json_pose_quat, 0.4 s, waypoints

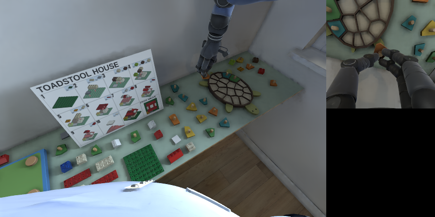R 772 -69 94, 0 0 -100, -82 58 0, 1, tips 0 -15 175, 15 12 177, -15 6 176. Base. Camera 128 12 611, 56 13 -82, 22 -97 0
{"arm": {"position": [0.772, -0.069, 0.094], "rotation": [0.001, 0.459, -0.889, 0.000], "gripper": 0.001, "thumb": [0.000, -0.015, 0.175], "index": [0.015, 0.012, 0.177], "middle": [-0.015, 0.006, 0.176]}, "base": [0.000, 0.000, 0.000]}

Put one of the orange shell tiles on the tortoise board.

{"arm": {"position": [0.784, -0.106, 0.096], "rotation": [0.002, 0.580, -0.814, -0.001], "gripper": 0.000, "thumb": [0.000, -0.011, 0.174], "index": [0.015, 0.006, 0.175], "middle": [-0.015, 0.005, 0.175]}}
